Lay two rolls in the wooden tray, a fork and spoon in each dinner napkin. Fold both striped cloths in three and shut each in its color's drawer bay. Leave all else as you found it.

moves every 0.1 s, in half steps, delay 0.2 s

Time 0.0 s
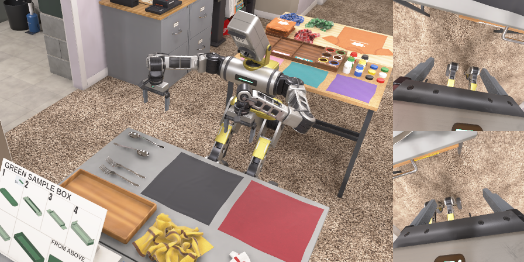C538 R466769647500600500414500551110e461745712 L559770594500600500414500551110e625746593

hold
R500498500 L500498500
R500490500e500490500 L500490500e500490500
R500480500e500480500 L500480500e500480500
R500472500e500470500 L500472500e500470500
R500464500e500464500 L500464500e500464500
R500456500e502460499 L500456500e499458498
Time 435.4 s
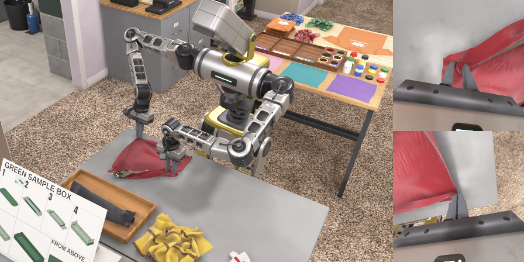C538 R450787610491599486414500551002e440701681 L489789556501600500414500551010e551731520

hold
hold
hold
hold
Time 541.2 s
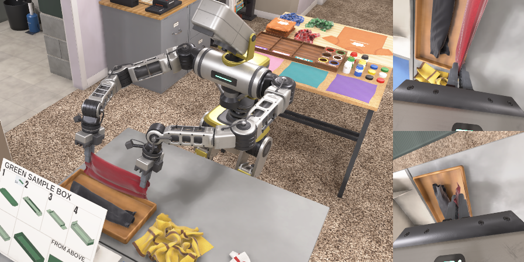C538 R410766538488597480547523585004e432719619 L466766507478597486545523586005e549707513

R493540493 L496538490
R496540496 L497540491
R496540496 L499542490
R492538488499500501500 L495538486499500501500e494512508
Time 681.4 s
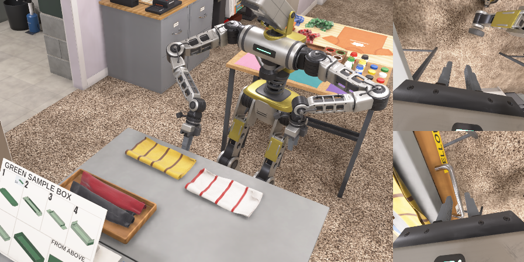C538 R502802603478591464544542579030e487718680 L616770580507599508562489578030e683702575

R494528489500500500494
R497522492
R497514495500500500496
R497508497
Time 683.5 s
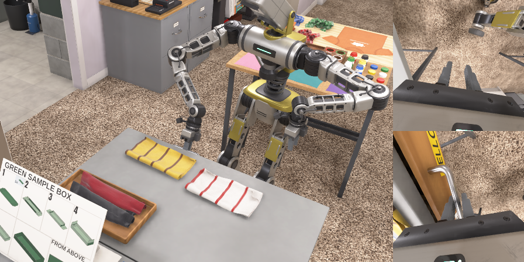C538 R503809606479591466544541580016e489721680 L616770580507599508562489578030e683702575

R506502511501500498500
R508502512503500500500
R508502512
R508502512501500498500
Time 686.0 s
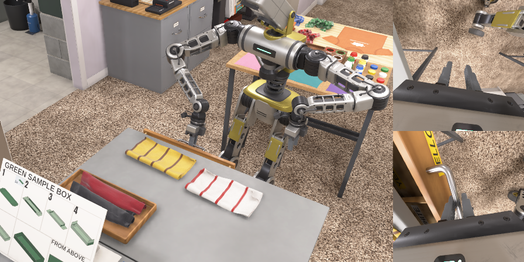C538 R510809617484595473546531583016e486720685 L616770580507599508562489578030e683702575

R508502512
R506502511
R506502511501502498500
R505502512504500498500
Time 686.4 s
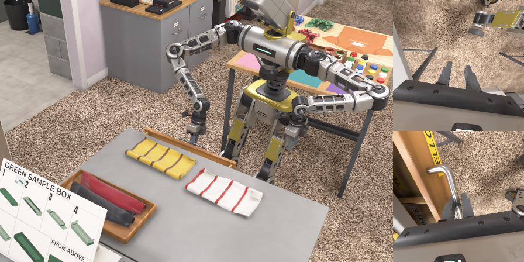C538 R511809620485595475546530584016e486720686 L616770580507599508562489578030e683702575

R505502512
R506502511501500498500
R506502511503502497500
R507502514
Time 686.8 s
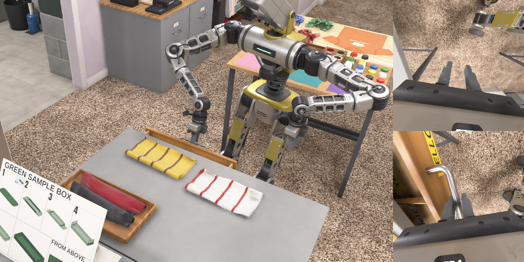C538 R512809622485596476546528584016e486720687 L616770580506599508562489578030e683702575

R505502512503500500500
R505502512503500500500e498494499
R506502511503500497500
R506502511
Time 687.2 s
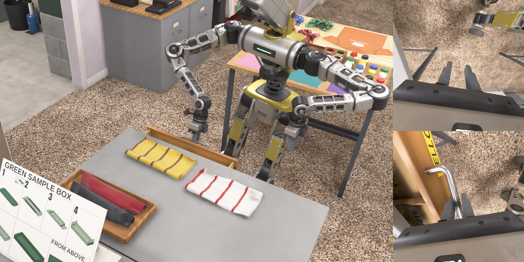C538 R514809624486597478547526585016e486719687 L616770580506599508562489578030e683702575

R508502512501500498500
R507502514503500500500
R506502511
R506502511503500497500
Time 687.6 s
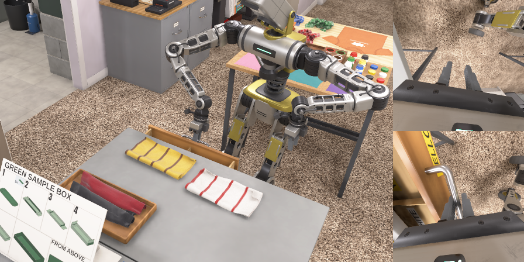C538 R515809627487597479547524585016e485719688 L616770580507599508562489578030e683702575

R508502512503500497500
R506500511
R506500511503500500500
R506500511
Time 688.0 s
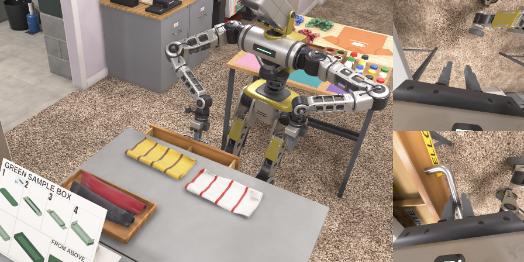C538 R516810629488598481547522585016e485719689 L616770580507599508562489578030e683702575

R506500511503500497500
R506500511
R506500511501500498500
R507500514503502500500
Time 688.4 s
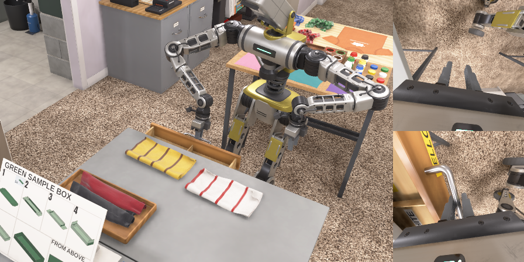C538 R517810631490598483547520586016e485719690 L616770580507599508562489578030e683702575

R507500514503502500500
R506500511503500497500
R506500511
R506500511501500498500
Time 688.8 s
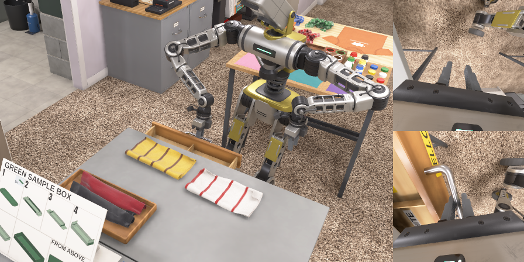C538 R519809634491598485548518586016e485719691 L616770580507599508562489578030e683702575

R506502511503500500500
R506502511503500500500
R507502514
R507502514503500497500
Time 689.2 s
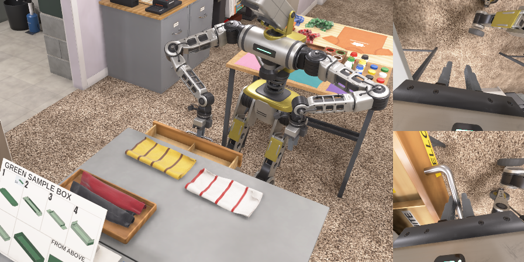C538 R520810636491599486548517586016e485719691 L616770580507599508562489578030e683702575

R507502514
R506500511503500500500
R506500511503500500500
R506500511
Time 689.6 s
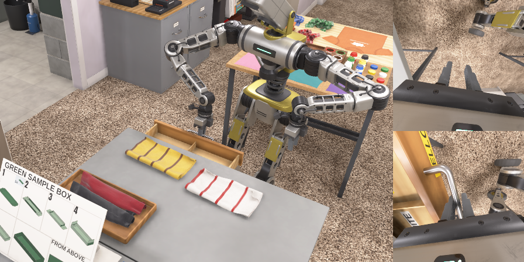C538 R521810638492599488548515587016e484719692 L616770580507599508562489578030e683702575

R508500512503502497500
R508502512
R506502511501500498500
R505502512503500500500
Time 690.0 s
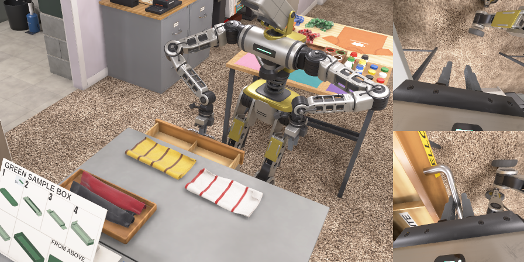C538 R523810640493599489549513586016e484720693 L616770580507599508562489578030e683702575

R505502512503500500500
R506502511503500497500
R506500511
R506500511501500498500
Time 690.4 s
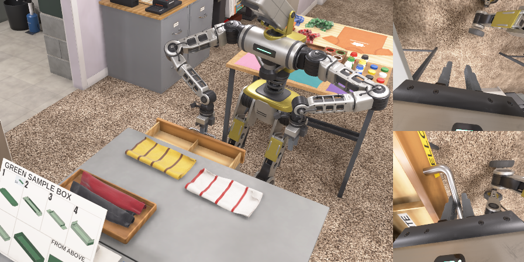C538 R524810643494599491549510587016e484720694 L616770580506599508562489578030e683702575

R508500512503500500500
R508500512
R506500511501500498500
R506500511503500497500
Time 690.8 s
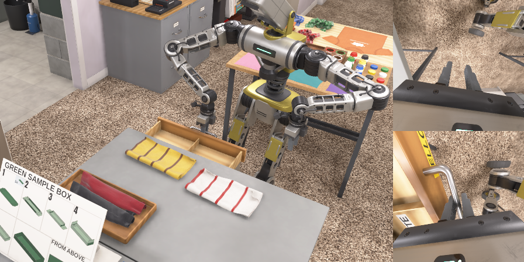C538 R525810645495600493549509587016e484720695 L616770580507599508562489578030e683702575

R506500511
R506500511503500500500e498496499
R505500512503500500500e500496497
R506502511501500498500
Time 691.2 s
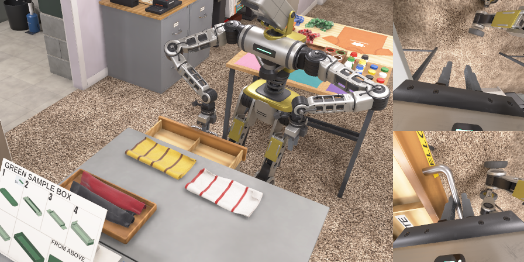C538 R527810647496600494549507587016e484720695 L616770580507599508562489578030e683702575

R506502511501500498500
R507500514503500497500
R507500514
R505500512503500500500
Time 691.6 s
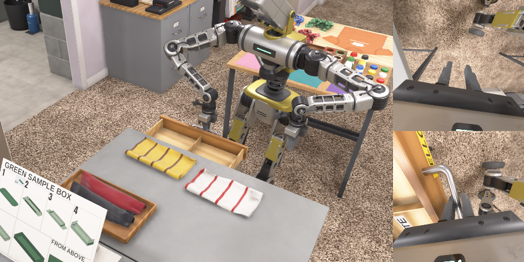C538 R528810650498600496548505587016e484720696 L616770580507599508562489578030e683702575

R505500512503500500500
R506502511
R506502511501502498500
R506500511504500498500
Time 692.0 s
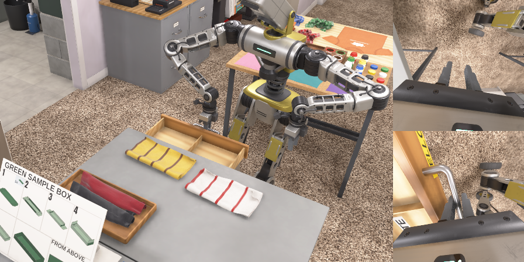C538 R529810652498600497548503587016e484720696 L616770580507599508562489578030e683702575

R506500511
R506500511501500498500
R507500514
R507500514503500497500
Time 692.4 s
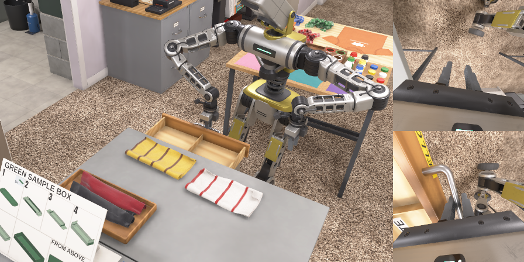C538 R530810654499600499549501587016e484720697 L616770580507599508562489578030e683702575

R505500512
R505500510503500500500
R505500512
R508500512501500498500
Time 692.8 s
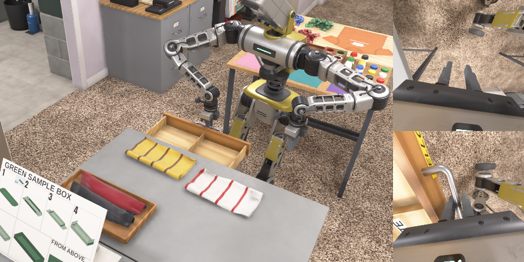C538 R532810657500600501548499588016e484720698 L616770580507599508562489578030e683702575

R508500512503502497500
R506500511
R506500511503500500500
R505500512503500500500
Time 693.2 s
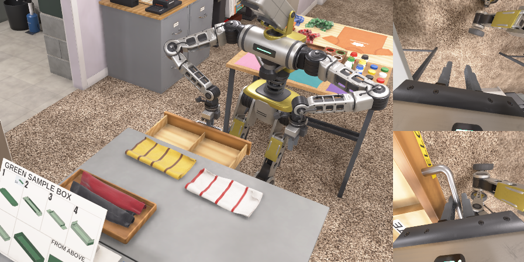C538 R533810659502600502549497587016e484721699 L616770580507599508562489578030e683702575

R508500512
R506500511501500498500
R506500511503500497500
R506500511
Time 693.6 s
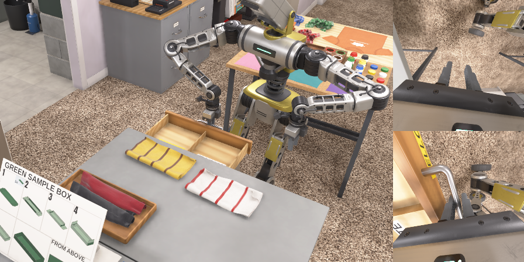C538 R534810661502600504549496587016e484721699 L616770580507599508562489578030e683702575

R507502514503500500500
R507502514503500500500
R508500512503500497500
R506500511
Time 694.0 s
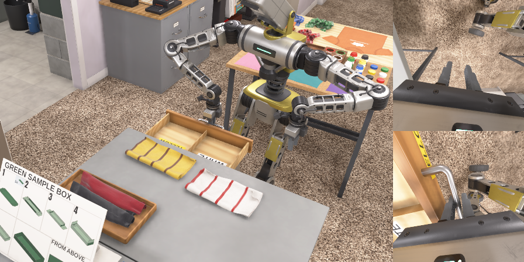C538 R536810664503600506549494587016e484721700 L616770580507599508562489578030e683702575

R506500511501500498500
R506502511503500500500
R508502512
R508500512501500498500e500498497
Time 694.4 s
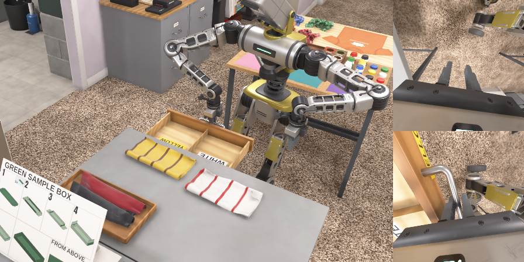C538 R537810666504600507548492587016e484722701 L616770580507599508562489578030e683702575

R508500512503500497500
R506500511
R506500511503502500500
R506500511503502500500
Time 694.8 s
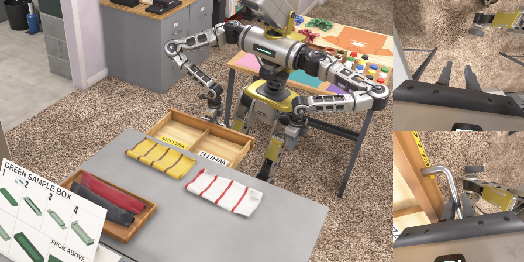C538 R538810668505599509548490587016e484721701 L616770580507599508562489578030e683702575

R506500511503500497500
R508500512
R508500512501500498500
R506500511503500500500
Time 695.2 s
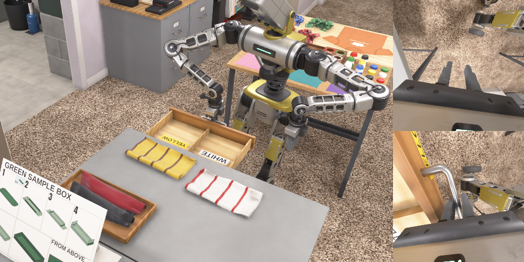C538 R540810671506599511548488587016e484722701 L616770580507599508562489578030e683702575

R506500511503500500500
R508500512501500498500
R508500512501500498500
R506500511503500497500
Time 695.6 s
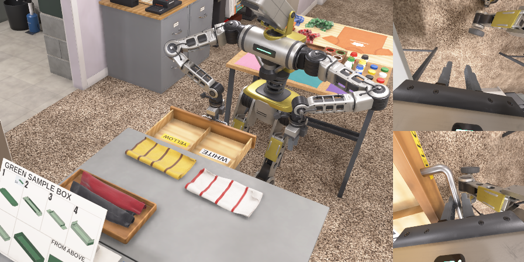C538 R541810673507599512548486587016e484722702 L616770580507599508562489578030e683702575

R506500511
R505502512503500500500
R507502514503500500500
R508500515
